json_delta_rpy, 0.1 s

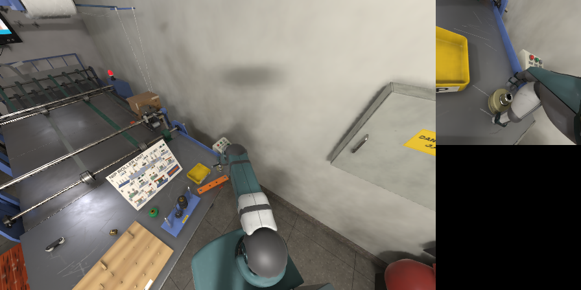R 717 -114 34, 0 0 -100, 98 -19 0, 73, tips 15 3 125, 24 90 125, 6 91 126. Base. Camera 18 146 993, 68 -24 -69, -33 -94 0

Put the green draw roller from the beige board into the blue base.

{"arm": {"position": {"x": -0.1, "y": 0.1, "z": 12.5}}}
